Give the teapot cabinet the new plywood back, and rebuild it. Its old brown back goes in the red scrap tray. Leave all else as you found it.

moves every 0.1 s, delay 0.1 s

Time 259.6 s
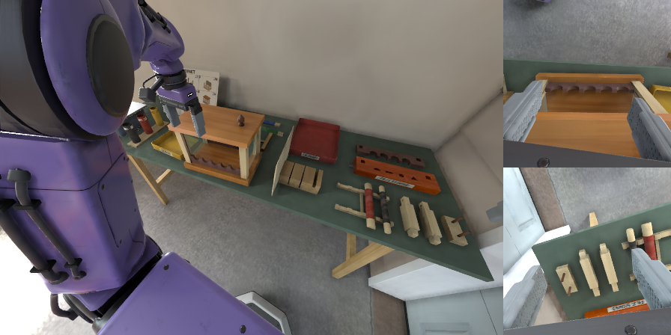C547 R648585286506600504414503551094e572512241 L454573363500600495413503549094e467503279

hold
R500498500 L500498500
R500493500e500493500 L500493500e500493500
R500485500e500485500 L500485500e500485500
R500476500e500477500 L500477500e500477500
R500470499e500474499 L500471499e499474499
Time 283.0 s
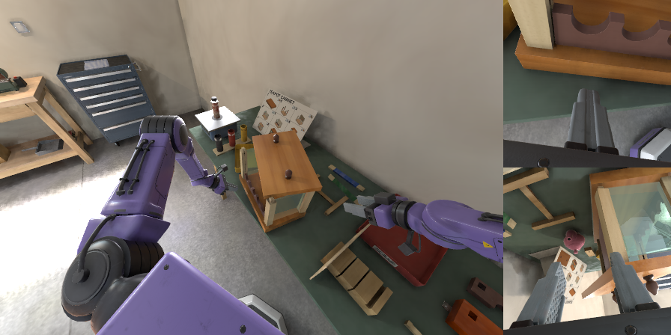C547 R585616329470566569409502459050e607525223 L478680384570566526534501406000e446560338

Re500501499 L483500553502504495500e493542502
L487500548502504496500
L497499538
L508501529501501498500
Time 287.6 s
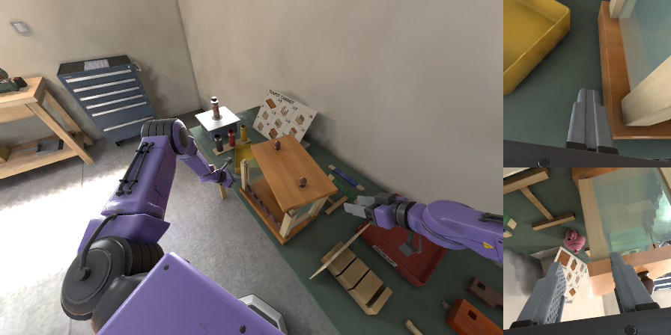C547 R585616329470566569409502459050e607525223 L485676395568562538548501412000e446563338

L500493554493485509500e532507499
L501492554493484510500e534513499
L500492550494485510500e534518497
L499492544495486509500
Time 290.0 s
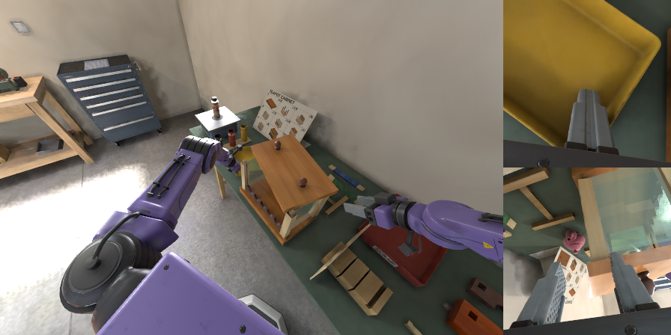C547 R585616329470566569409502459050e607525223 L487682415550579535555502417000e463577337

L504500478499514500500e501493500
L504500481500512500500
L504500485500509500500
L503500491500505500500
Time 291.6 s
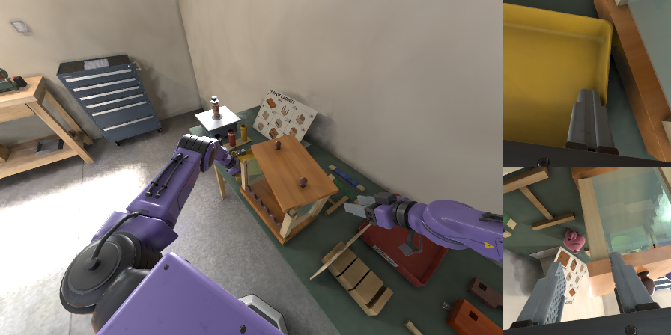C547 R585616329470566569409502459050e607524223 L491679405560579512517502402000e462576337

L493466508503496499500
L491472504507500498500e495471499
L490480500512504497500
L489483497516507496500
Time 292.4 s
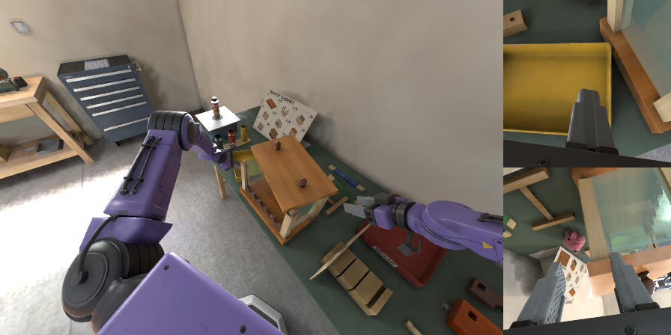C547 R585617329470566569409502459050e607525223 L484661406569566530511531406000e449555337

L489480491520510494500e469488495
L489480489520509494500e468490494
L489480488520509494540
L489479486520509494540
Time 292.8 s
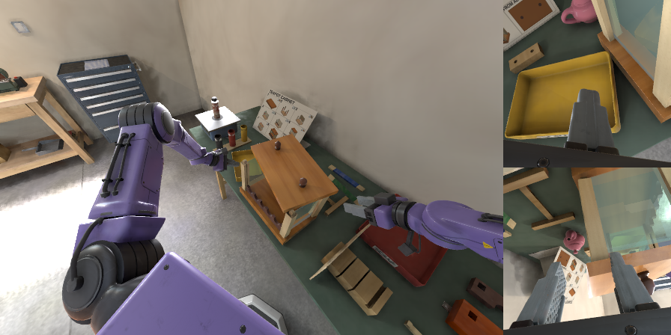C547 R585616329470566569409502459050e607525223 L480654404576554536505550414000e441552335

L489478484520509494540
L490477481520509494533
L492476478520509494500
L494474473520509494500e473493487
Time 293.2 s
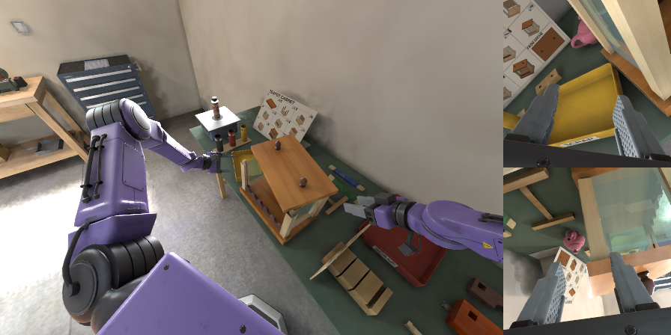C547 R585616329470566569409502459050e607525223 L477645397584537539500573431060e426548330

R499501501500500500496 L496473467519509494500e475491486
R495506505 L500472461519510494500e476489484
R491512511 L505471457520510494500e478490484
R488517514 L512474458520510493500e482494487
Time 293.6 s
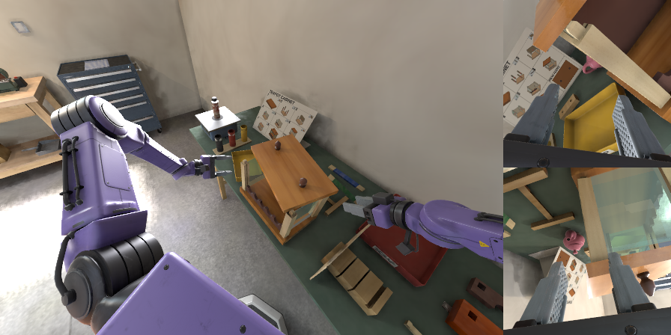C547 R584618331470566569409501459046e607526226 L477634385591521536499587451060e417544325

R487519516 L519478462520509493500e487499492
R486519517500501500500 L526483469519509493500
R486519516 L532486474520509494500
R488517514 L537489478520509494500
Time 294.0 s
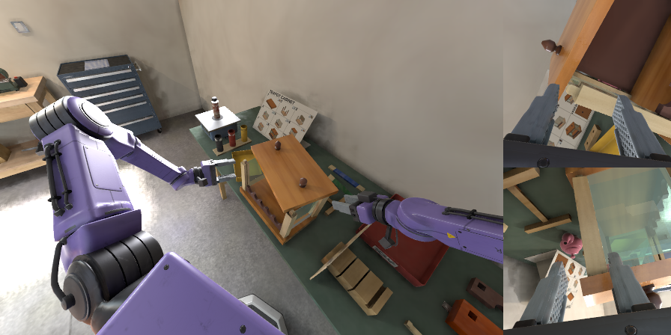C547 R579624336470566569409501459046e608530232 L484627373595507531502596471060e413544323

R490513511 L540491481519509494500e504518510
R494508506 L541494485518509494500e510520514
L539498488516508495500e514519515
L532501492513506497500e514517513
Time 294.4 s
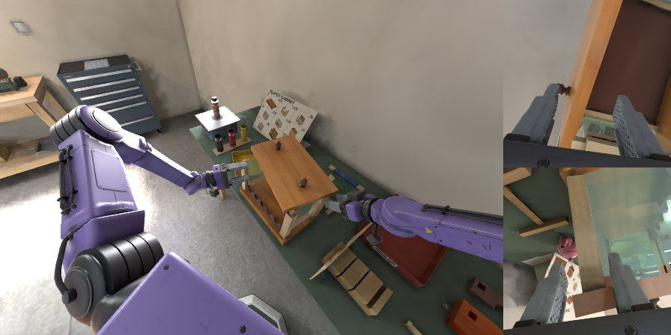C547 R576629339471566569409501460046e607534238 L498623367598494520508600494060e414551326

L524502494509504498500e512514510
R500499500 L513501498505502499500e508508506
L506501499e504504503
Le502500501
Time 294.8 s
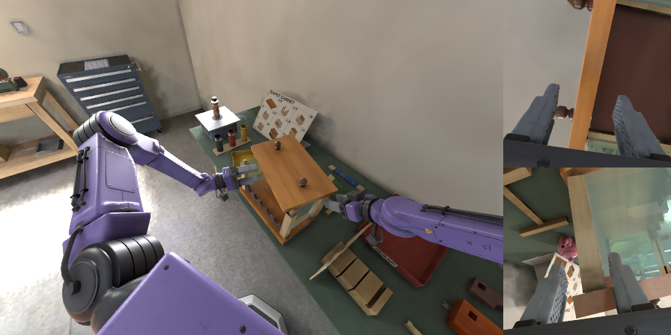C547 R576629339471566569409501460046e607534238 L506623365598489515511599505060e418556330

hold
hold
R498504503500500500496 L510499502
R496507507 L520498504
R495510510 L528497506
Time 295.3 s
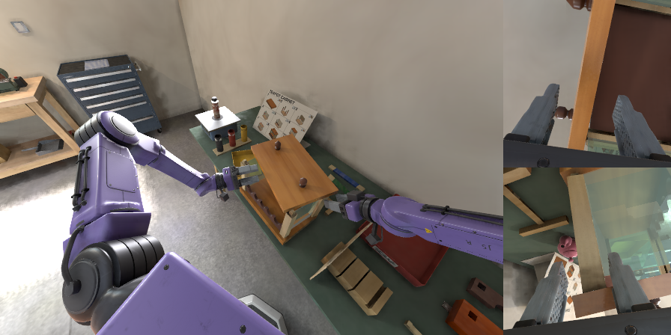C547 R576629340471566569409501460042e608535238 L507623365598489515510599505060e419556330

R496511510 L529497506
R496511509 L529497505
R495509508 L529497505
R496506505 L529496505e522501507
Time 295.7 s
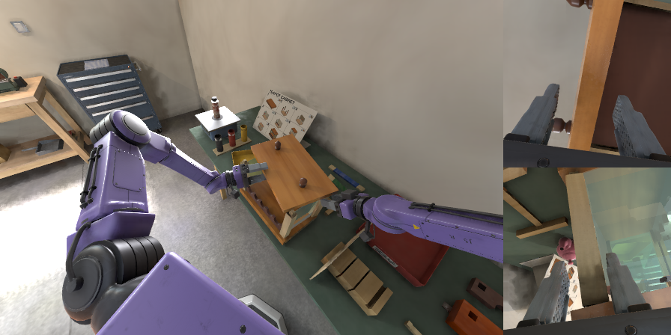C547 R574633343471566569409501460042e607538242 L517622367598489515511599505060e425557333

L528496505e521500506
L525497505e519500505
L520499504500500500500
L512499503
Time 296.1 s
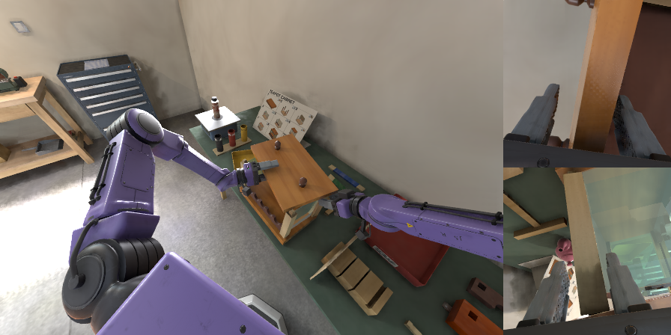C547 R573634345471566569409501460042e607539244 L528621369598489515511599505060e432557335

L505500501
hold
hold
R500500500500500500460
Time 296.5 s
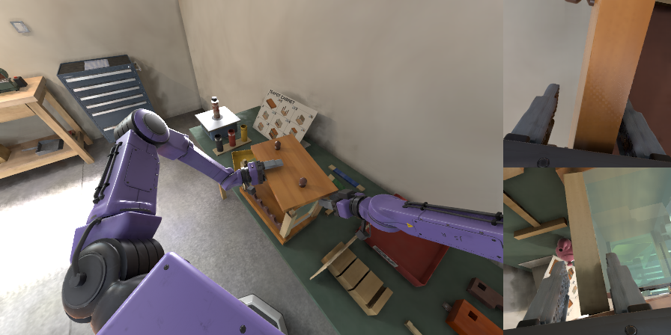C547 R573634345471566569409501460042e607539244 L531621370598489515511599505060e434558336

R500500500500500500460
R500500500500500500462
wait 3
L500500500500500500460
L500500500500500500460
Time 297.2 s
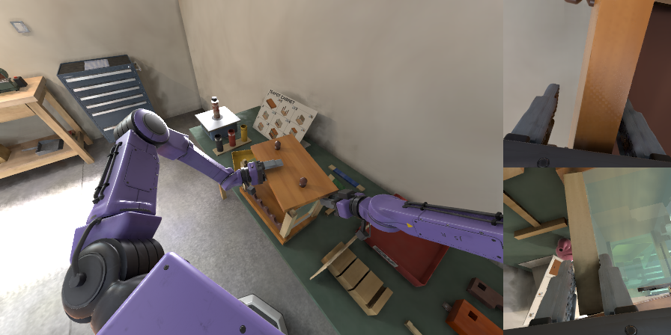C547 R573634345471566569408502460028e607539244 L531621370598489515511599505060e434558336

L500500500500500500460
L500500499500500500472
hold
hold
L501498500499501501500
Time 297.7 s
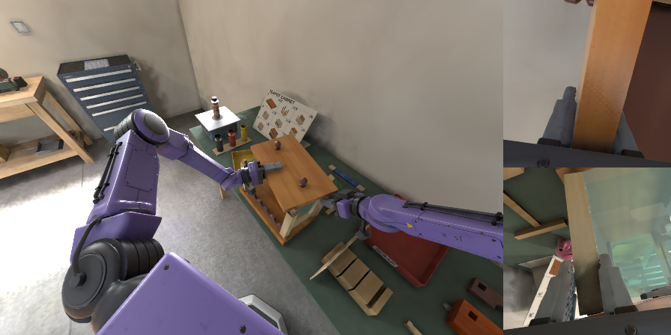C547 R574634345471566569409502460028e607539244 L531621370598489515511599505026e434558336

L501497500498501503500
L501496501497500505500
L500495500496500505500
L500495500497500504500
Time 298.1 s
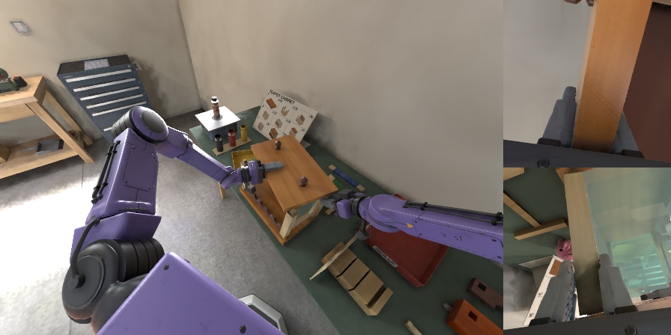C547 R574634345471566569408502460028e607539244 L531620370599492515507600503027e434555335

L500494500498500502500
L500493500
L500492500
L501492499
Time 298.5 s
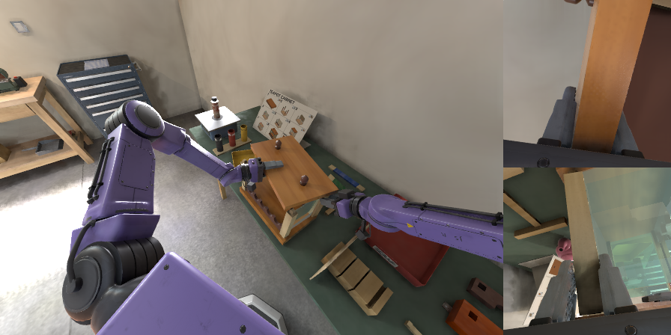C547 R573634345471566569409502460027e607539244 L531619370599498515502600499027e434551334

hold
hold
L500495499
hold
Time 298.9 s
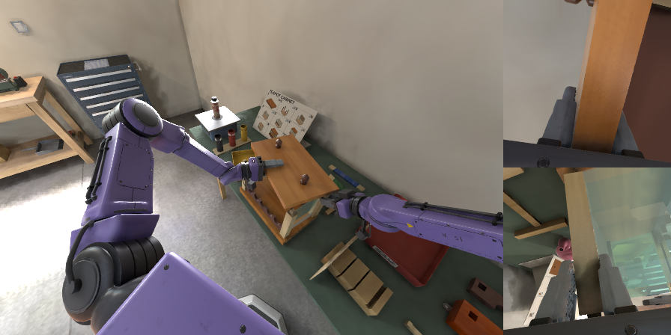C547 R574634345471566569408502460027e607539244 L531618370599498515502600499027e434550333

hold
L500498499
hold
L500497499
L500492499501500498500
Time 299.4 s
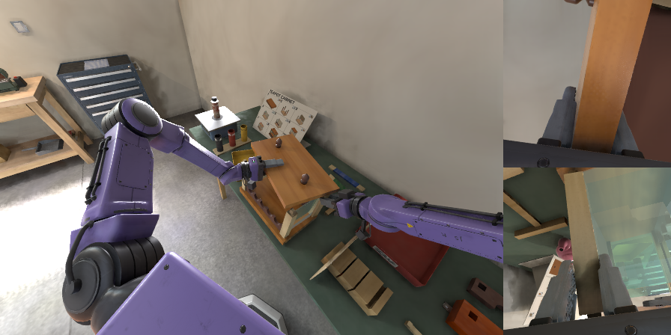C547 R574634345471566569408502460027e607539244 L531617370599498515502600499027e433550333

L499487499
L497483499
L494482499500500498500
L488481501500499498500e489487492
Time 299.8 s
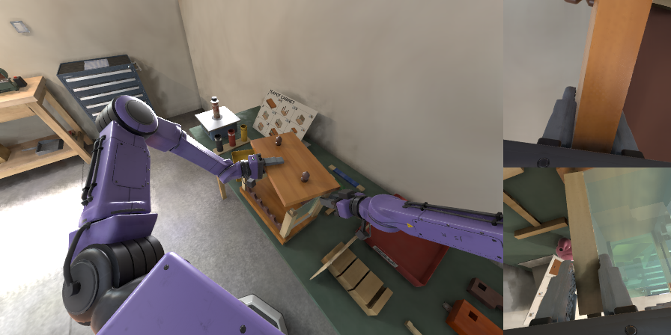C547 R573634345471566569409502460027e607539244 L530614370599498515502600499027e432548332

L481481503e486486490
L476483507501499498500e483489490
L473486509501499498500e480492490
L468491515501498498500e479497491
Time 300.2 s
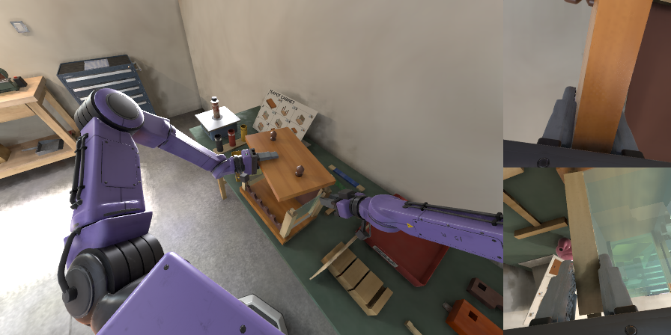C547 R573634345471566569409502460027e607540244 L524608371599497516503600499027e428543329

L463494519500497498500
L460497523
L460498525501497499500
L462499528501497499500
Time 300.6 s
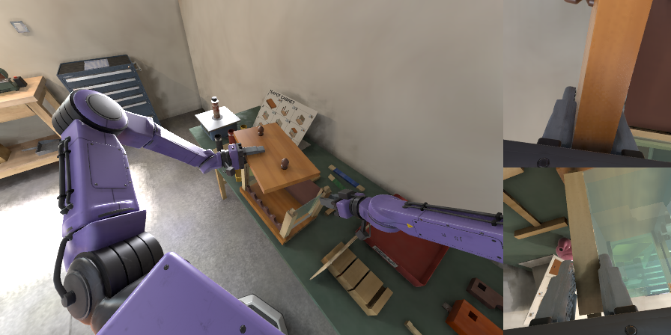C547 R574634345471566569409502460027e607540244 L511607378598497518504600499027e421543326

L465499530e493505499
L468500533e497508502
L470500536501498499500
L471500538
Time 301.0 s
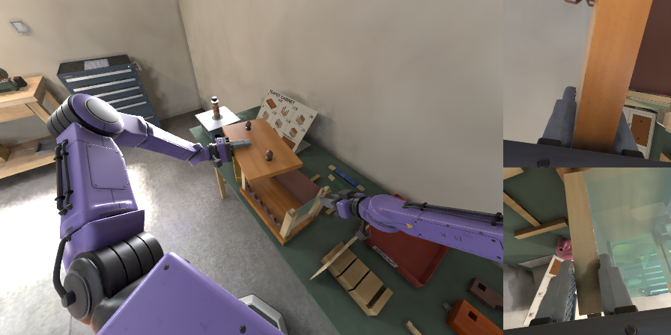C547 R573634345471566569409502460027e607540244 L497607391598497519503600499027e417546326

L471500539501497499500
L472500538
L473500538500497498500
L472500537
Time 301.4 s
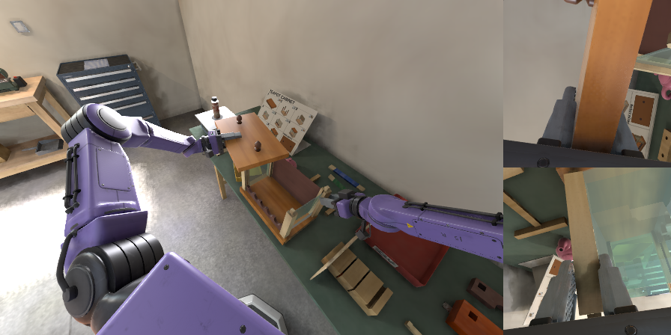C547 R574634344471566569408502460027e607539244 L488608403598497521503600500027e417550327

L471500536501497499500
L471500536e510523509
L473499535501498499500
L477499531
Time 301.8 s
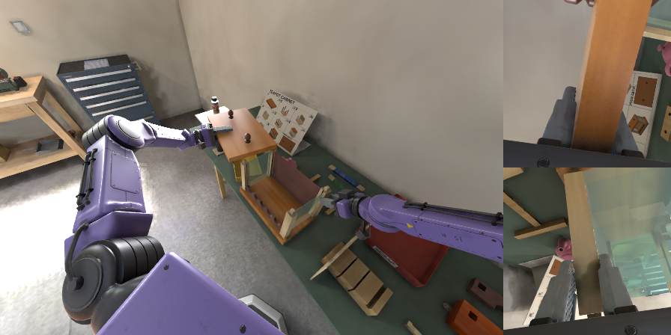C547 R574634344471566569409502460027e607540244 L477609417597497523503600500027e420559331

L481498527
L485498520501497499500
L489497514
L494497507
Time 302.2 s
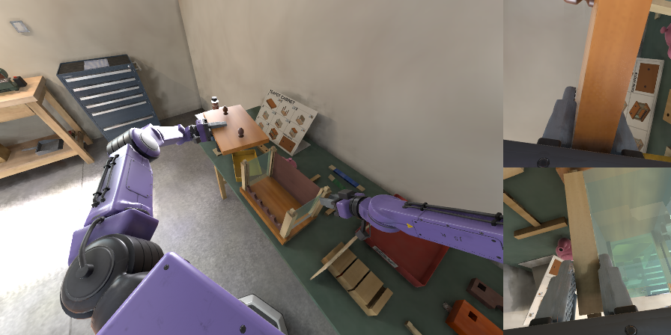C547 R574635344471566569409502460027e607540244 L470610426597497524503600500027e424570334

hold
hold
hold
hold
hold
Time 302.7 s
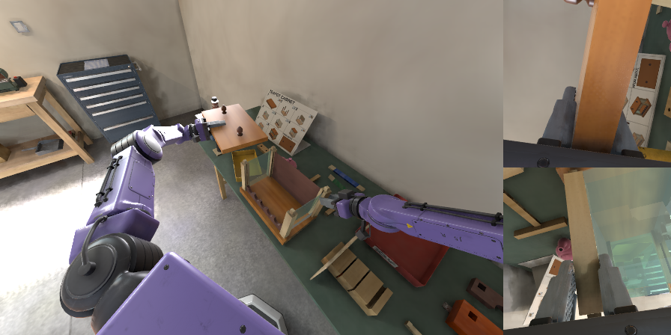C547 R574635344471566569409502460027e607540244 L469609428597497525503600500027e425572334

hold
L501496497
hold
hold
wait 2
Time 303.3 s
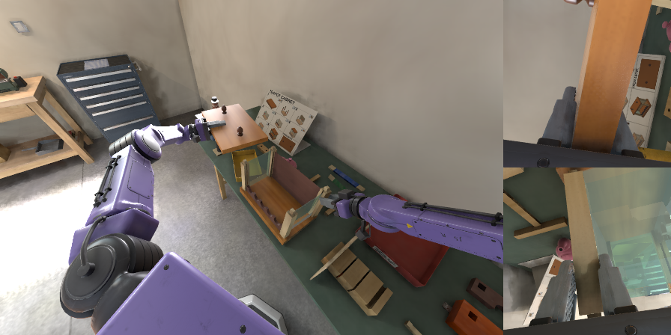C547 R574635345471566569409502460027e607540244 L470609427597497525503600500027e425571334

R500500499500499500500
R501500500500497500500
R501499500500495501500
R501499501499493501500
R501499501499491501500
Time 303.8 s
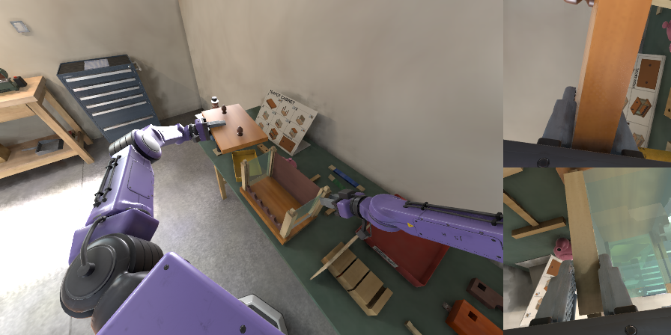C547 R573635345468566568410501456027e607540244 L470609427597497525503600500027e425571334

R501499501500490500500
R501499501500490500500
R501499501500491500500e499503503
R501499500500493501500
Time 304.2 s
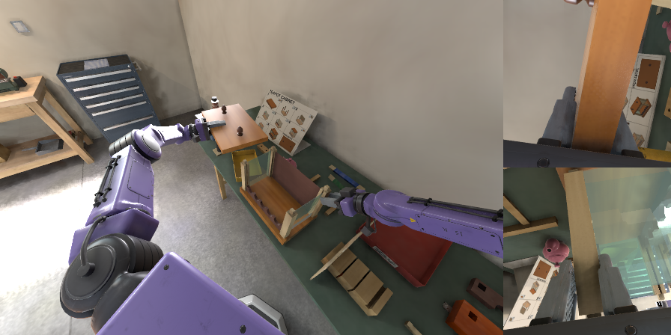C547 R573635346459567563416500445027e607542245 L470609427597497525503600500027e425571334

R501499500500495501500
hold
hold
hold
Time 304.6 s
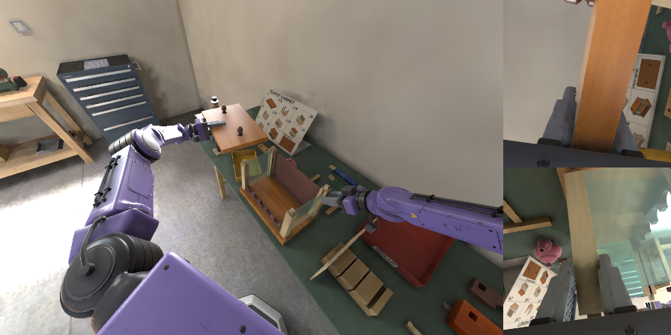C547 R573634347455566560420499441027e607542245 L469609427597497525503600500027e424571334

hold
hold
R500498498
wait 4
R499499499501500499500
R498498499
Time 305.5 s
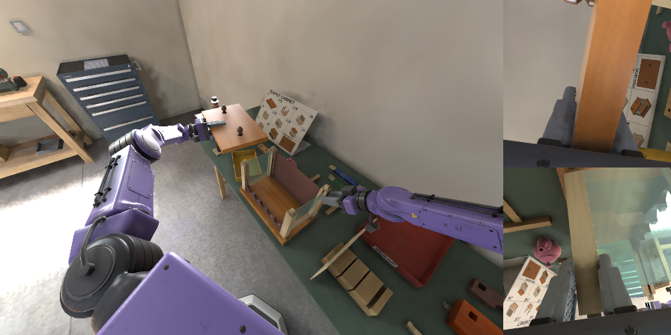C547 R573634346455566560420499441027e607542245 L469609427597497525503600500027e425571334

R497498500
hold
R499499500501500500500
hold
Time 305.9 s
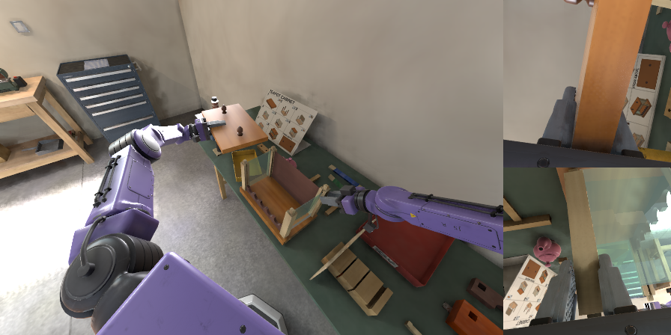C547 R572634347456567560420501441027e607542246 L469609427597497525503600500027e424571334

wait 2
R500499500
R500499500501500500500
R499499501
R499499501502500501500
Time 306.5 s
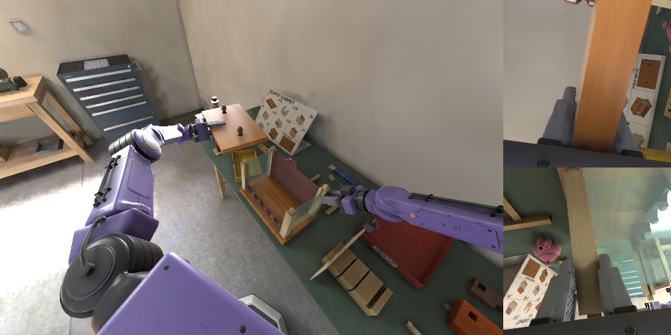C547 R572634347456566561420501441027e607542245 L469609427597497525503600500027e424571334

hold
hold
R499499500501500501500
R498500500
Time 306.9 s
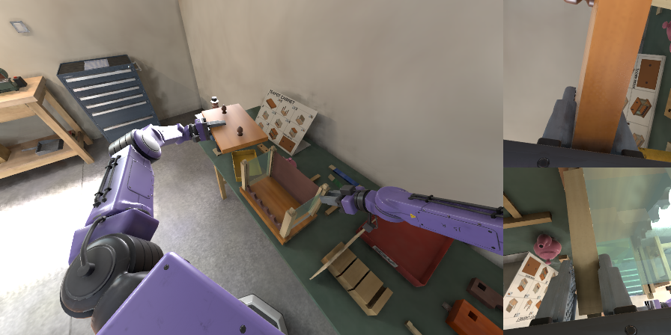C547 R572634347456565562420501441027e608543245 L469609427597497525503600500027e424571334

hold
hold
hold
hold
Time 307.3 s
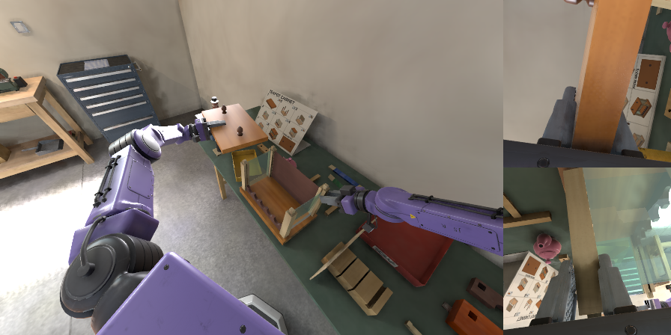C547 R572634347455565562419501441027e608543245 L469609427597497525503600500027e424571334

R498500501
R497500501501500501500
R496500502502500501500
hold
R496501503
hold
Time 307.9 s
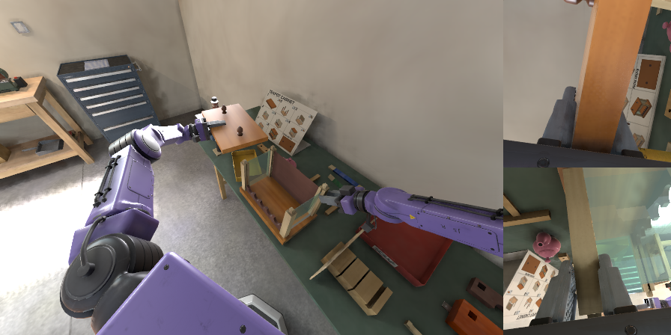C547 R571634348455564563419501441027e608544245 L469609428597497525503600500027e424571335

R497500502
hold
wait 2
R499500501501499501500
R499500501501498501500
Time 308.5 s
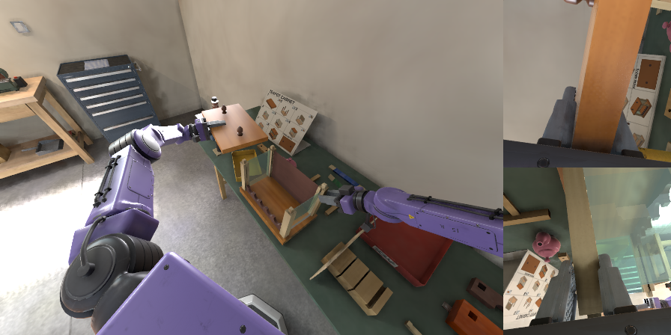C547 R571634348455564563419501441027e608544245 L469609428597497525503600500027e424571334

R499500501500496501500
R499500501500495500500
R500500501500495500500
R499500501500495500500
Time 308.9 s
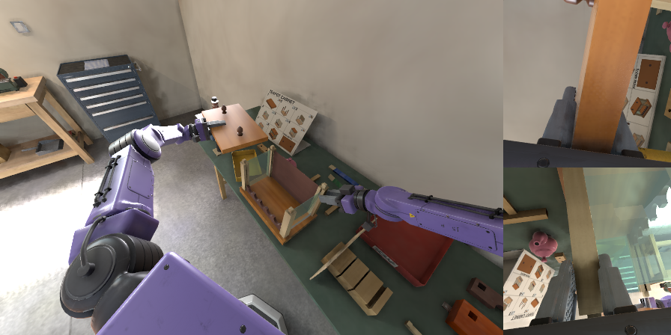C547 R571634348452563561422501438027e609545246 L469609427597497525503600500027e424571334

R499500501500496500500
R499500501501497500500
R499500501501498500500
hold
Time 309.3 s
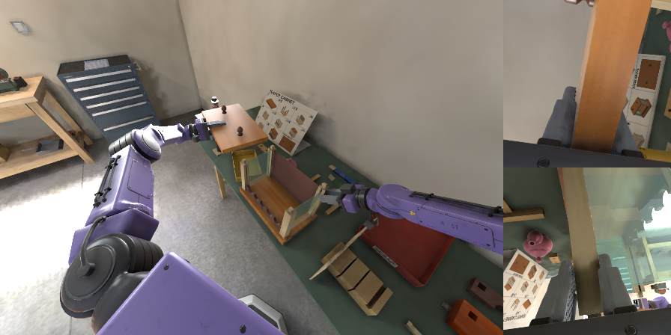C547 R571634349449563558425501434027e609546246 L469609427597497525503600500027e424571334

R498500500500498500500
R498500500
hold
R499500501500499500500
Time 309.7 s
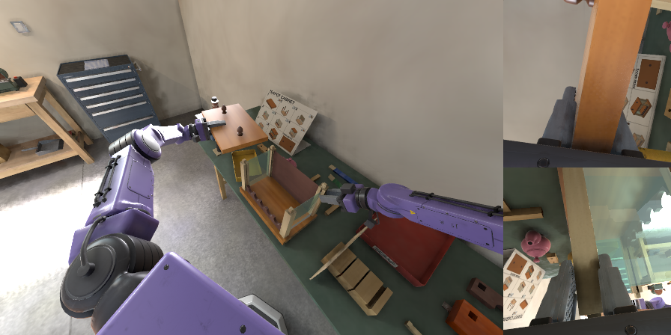C547 R570634349448563557426501432027e609546246 L469609427597497525503600500027e424571334

hold
hold
hold
R498500500501499500500
hold
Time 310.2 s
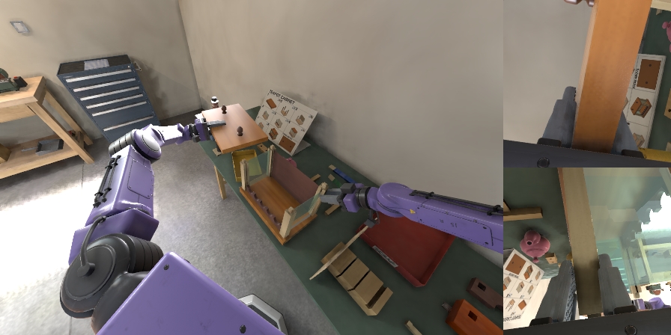C547 R571633349448564557427501432027e609546247 L469609427597497525503600500027e424571334

R498500500501498500500
hold
R498500500500498501500
hold
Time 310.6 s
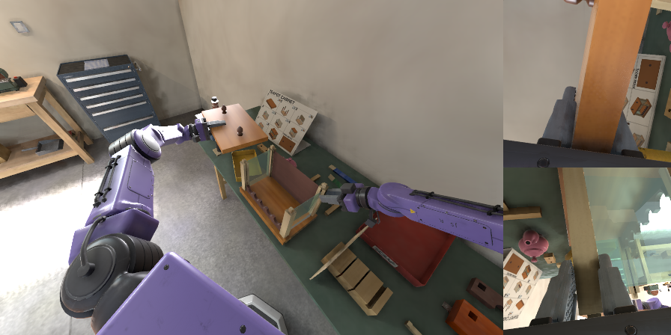C547 R570633349447564556428501431027e609547247 L469609427597497525503600500027e424571334

hold
R499500500501498500500
hold
R499500500501498500500
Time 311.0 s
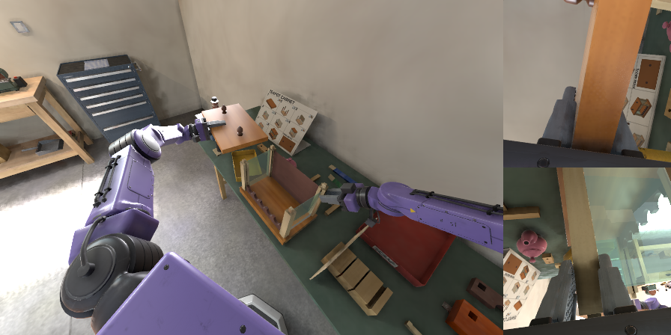C547 R570634349446563555429501430027e609547247 L469609427597497525503600500027e424571334

hold
R499500501501498500500
hold
hold
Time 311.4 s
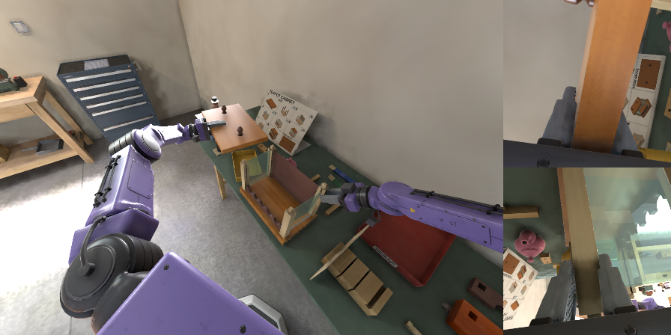C547 R570634349445563554430501428027e609547247 L469609427597497525503600500027e424571334

R498500501500499500500
R498500501500498500500
hold
R498501500
